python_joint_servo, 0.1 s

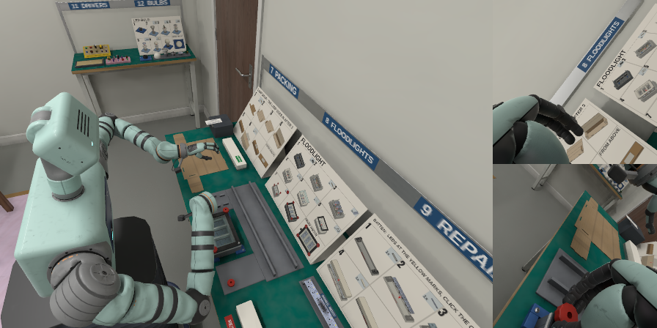R joints 46 13 -43 110 77 -101 26, 381 78 61, 0 0 -100, 21 98 0, 18, tips 14 24 104, 19 54 105, 4 55 105. L joints 13 78 -27 134 -12 -54 104, 498 293 168, 76 -1 -65, -64 17 -75, 36, tips 12 -15 104, 18 -63 105, 3 -64 105. Torso joints 225. Base. Camera 268 -573 920, 30 68 -67, 93 -38 4
right.servo_j([0.809, 0.233, -0.746, 1.921, 1.345, -1.771, 0.450])
right.gripper.move(0.018)
right.move_thumb(0.014, 0.024, 0.104)
right.move_index(0.019, 0.054, 0.105)
right.move_middle(0.004, 0.055, 0.105)
left.servo_j([0.229, 1.370, -0.468, 2.339, -0.212, -0.944, 1.815])
left.gripper.move(0.036)
left.move_thumb(0.012, -0.015, 0.104)
left.move_index(0.018, -0.063, 0.105)
left.move_middle(0.003, -0.064, 0.105)
torso.move(0.225)
base.move(0.000, 0.000, 0.000)

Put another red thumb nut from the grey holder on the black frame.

right.servo_j([0.787, 0.225, -0.788, 1.982, 1.172, -1.808, 0.739])
right.gripper.move(0.003)
right.move_thumb(0.015, 0.037, 0.101)
right.move_index(0.018, 0.044, 0.102)
right.move_middle(0.004, 0.050, 0.103)
left.servo_j([0.231, 1.368, -0.469, 2.337, -0.212, -0.943, 1.813])
left.gripper.move(0.035)
